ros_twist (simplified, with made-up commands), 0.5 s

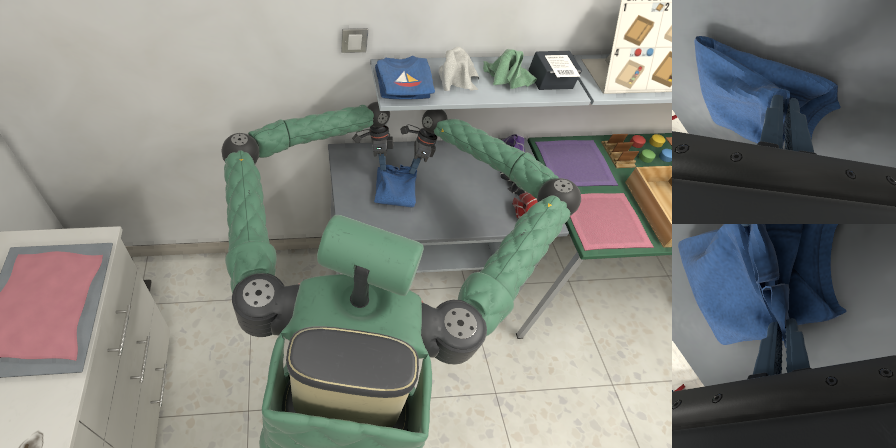R 827 -140 794, -25 21 -94, 97 1 -26, 7. L 825 -30 794, -25 -22 -94, 97 0 -25, 5. Base. Camera -488 7 2120, 61 6 -79, 14 -99 3

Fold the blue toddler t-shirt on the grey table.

right_twist: {linear: {x: 0.046, y: -0.001, z: -0.026}, angular: {x: 0.01, y: 0.31, z: 0.00}}
right_gripper: {position: 0.007}
left_twist: {linear: {x: 0.046, y: -0.001, z: -0.026}, angular: {x: 0.00, y: 0.32, z: 0.01}}
left_gripper: {position: 0.002}
cmd_vel: {linear: {x: 0.000, y: 0.000}, angular: {z: 0.000}}
